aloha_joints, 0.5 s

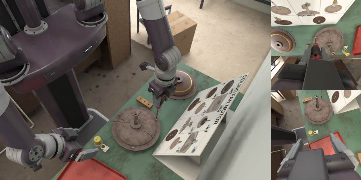R joints 22 14 59 88 51 45 -154, 369 -183 206, 4 58 -82, 100 -7 0, 94. L joints -10 32 32 84 0 32 -3, 472 119 207, 0 0 -100, -21 -98 0, 33. Torso joints 864. Base. Camera 676 -288 865, -38 47 -80, 78 63 0
[-0.167, 0.557, 0.552, 1.468, 0.000, 0.561, -0.048, 0.35, 0.388, 0.241, 1.036, 1.529, 0.897, 0.777, -2.684, 1.00, 0.864, 0.000, 0.000, 0.000]

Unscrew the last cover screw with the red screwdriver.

[-0.176, 0.553, 0.555, 1.473, 0.001, 0.560, -0.822, 0.25, 0.388, 0.241, 1.036, 1.529, 0.897, 0.777, -2.684, 1.00, 0.864, 0.000, 0.000, 0.000]
